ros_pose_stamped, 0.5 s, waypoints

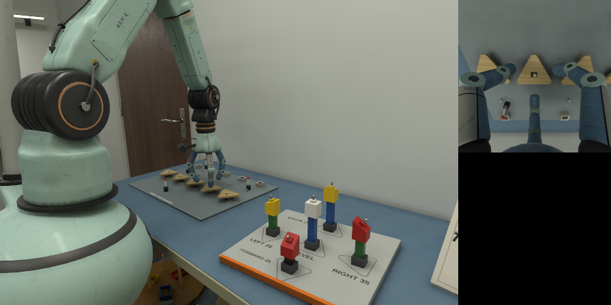R 399 111 55, 0 0 -100, 51 86 0, 62, tips 0 -39 147, 34 19 147, -34 19 146. Base. Camera -153 -591 348, 66 72 -23, 73 -68 -4
pose: {position: {x: 0.3994, y: 0.1110, z: 0.0547}, orientation: {x: -0.263, y: -0.965, z: 0.001, w: 0.001}}
gripper: {position: 0.0621}
thumb: {thumb_x: 0.0000, thumb_y: -0.0393, thumb_z: 0.1466}
index: {index_x: 0.0337, index_y: 0.0194, index_z: 0.1469}
middle: {middle_x: -0.0338, middle_y: 0.0195, middle_z: 0.1465}
base: {forward: 0.0000, left: 0.0000, turn_left: 0.000}

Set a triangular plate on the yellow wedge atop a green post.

pose: {position: {x: 0.4036, y: 0.1099, z: 0.0311}, orientation: {x: -0.263, y: -0.965, z: 0.001, w: 0.002}}
thumb: {thumb_x: 0.0000, thumb_y: -0.0391, thumb_z: 0.1469}
index: {index_x: 0.0338, index_y: 0.0193, index_z: 0.1469}
middle: {middle_x: -0.0339, middle_y: 0.0194, middle_z: 0.1467}
